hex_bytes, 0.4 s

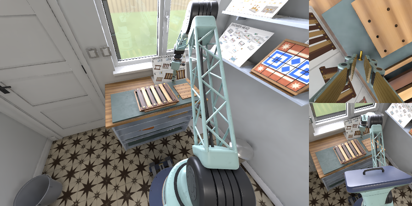R 219 695 989, 0 100 -1, -35 -1 -94, 24. Camera 749, 0 74 68, 100 0 0

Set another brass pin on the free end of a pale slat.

8007FC88B800800800DD4
